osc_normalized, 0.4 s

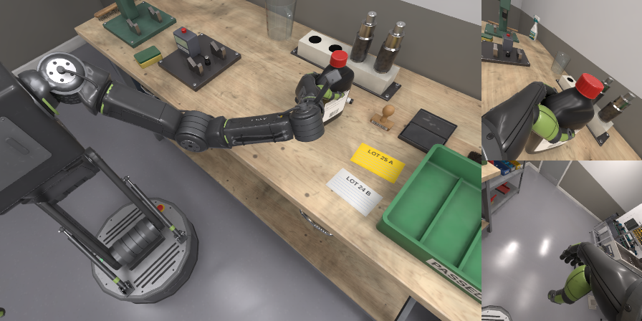R 388 -60 454, 0 0 -100, 97 -23 0, 70, tips 15 4 124, 21 90 125, 4 89 126, -13 90 122, -27 92 108. L 453 715 299, 19 87 -46, 97 -22 -2, 51, tips 14 -6 125, 20 -72 126, 3 -73 125, -13 -73 122, -28 -71 110. Camera 701 176 834, -42 33 -85, 72 69 -9

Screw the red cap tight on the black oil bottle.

[0.000, 0.000, 0.000, 0.000, 0.000, 0.000, -0.47, 0.000, 0.000, 0.000, 0.000, 0.000, 0.000, 0.000, 0.000, 0.000, 0.000, 0.000, 0.000, 0.000, 0.000, 0.000, -0.002, -0.003, 0.006, 0.002, -0.007, 0.000, 0.25, 0.000, 0.000, 0.000, 0.000, 0.000, 0.000, 0.000, 0.000, 0.000, 0.000, 0.000, 0.000, 0.000, 0.000, 0.000]
